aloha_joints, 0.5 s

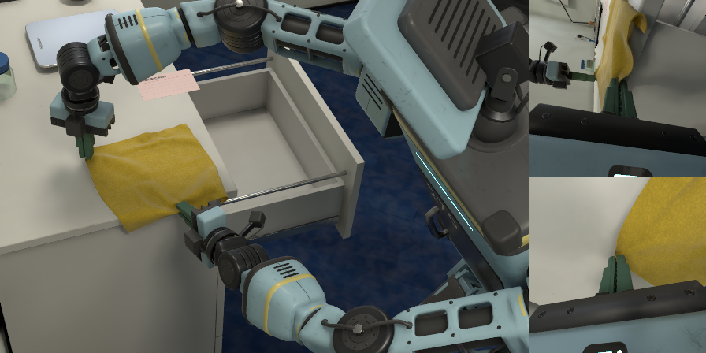R joints -58 132 60 47 111 -72 -59, 601 -536 848, 1 0 -100, -81 58 -1, 2. L joints 84 -18 -98 52 -130 -4 -78, 459 -353 819, 21 -95 -21, -4 20 -98, 2. Torso joints 401. Camera 813 730 2064, -30 -64 -71, -93 37 6
[1.469, -0.311, -1.713, 0.913, -2.267, -0.075, -1.357, 0.02, -1.018, 2.300, 1.045, 0.828, 1.936, -1.265, -1.031, 0.01, 0.401]

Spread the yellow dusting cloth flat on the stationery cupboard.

[1.469, -0.311, -1.713, 0.913, -2.267, -0.076, -1.356, 0.30, -1.049, 2.322, 1.054, 0.762, 1.952, -1.263, -1.070, 0.00, 0.401]
